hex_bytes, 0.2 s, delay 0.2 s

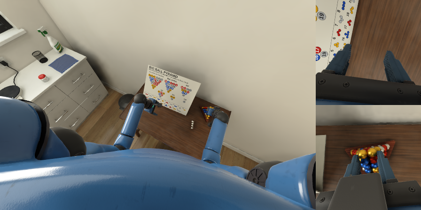R 421 815 392, 18 77 61, 95 1 -30, 37. L -5 784 383, 44 88 15, -36 32 -88, 68. Base. Head 9 62. Camera 903, 0 88 47, 100 0 0

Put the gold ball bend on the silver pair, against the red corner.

80080080080080080073380080080080080080046E800800800800800
